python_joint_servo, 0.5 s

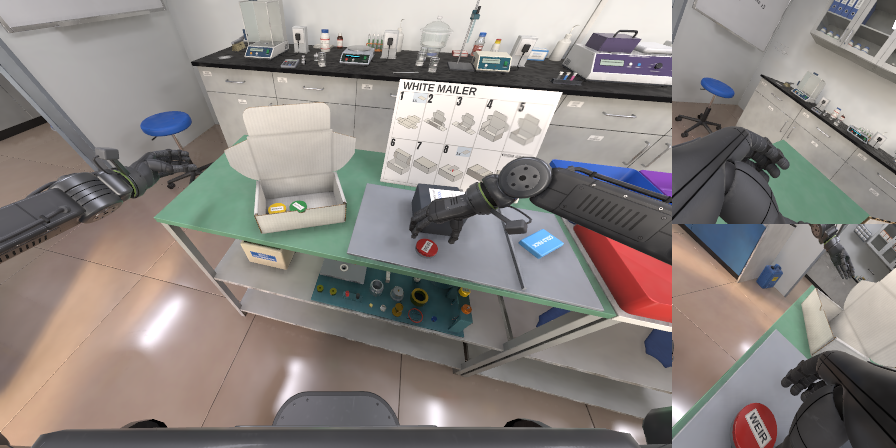R joints 86 70 -89 111 111 -58 -42, 456 -225 866, 0 0 -100, 25 97 0, 71, tips 12 -2 105, 18 81 105, 3 81 105, -11 81 102, -23 78 90. L joints 85 81 -94 101 38 -8 131, 611 362 968, 59 -75 -29, -79 -62 2, 53, tips 13 -6 104, 18 -72 105, 3 -72 105, -10 -72 102, -23 -74 92. Torso joints 605. Base. Head 0 48. Camera 132 0 1273, 67 0 -75, 0 -100 0
right.servo_j([1.501, 1.225, -1.554, 1.932, 1.945, -1.019, -0.737])
right.gripper.move(0.071)
right.move_thumb(0.012, -0.002, 0.105)
right.move_index(0.018, 0.081, 0.105)
right.move_middle(0.003, 0.081, 0.105)
right.move_ring(-0.011, 0.081, 0.102)
right.move_little(-0.023, 0.078, 0.090)
left.servo_j([1.487, 1.412, -1.645, 1.759, 0.670, -0.144, 2.279])
left.gripper.move(0.053)
left.move_thumb(0.013, -0.006, 0.104)
left.move_index(0.018, -0.072, 0.105)
left.move_middle(0.003, -0.072, 0.105)
left.move_ring(-0.010, -0.072, 0.102)
left.move_little(-0.023, -0.074, 0.092)
torso.move(0.605)
base.move(0.000, 0.000, 0.000)
head.move(-0.001, 0.839)

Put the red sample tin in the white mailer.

right.servo_j([1.497, 1.221, -1.556, 1.930, 1.941, -1.019, -0.739])
right.gripper.move(0.070)
right.move_index(0.018, 0.080, 0.105)
right.move_little(-0.023, 0.081, 0.089)
left.move_ring(-0.010, -0.073, 0.102)
left.move_little(-0.023, -0.075, 0.092)
head.move(-0.003, 0.839)
